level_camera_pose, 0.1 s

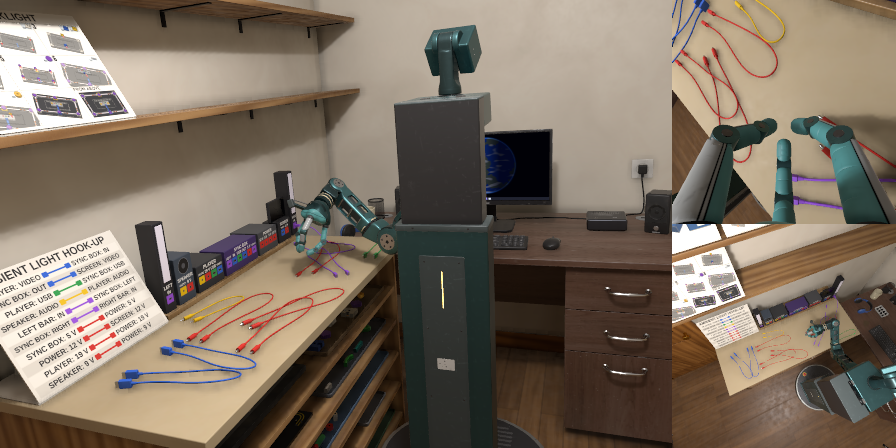R -147 502 1691, -41 81 -42, 21 53 82, 20, tips 0 -18 153, 16 9 153, -16 9 152. Base. Camera 1426, -2 25 97, 100 9 0
R463625673459581458521553582020t500500500i500500500m500500500 B500500500

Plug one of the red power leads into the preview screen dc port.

R464625674458580458521554582020 B538500499
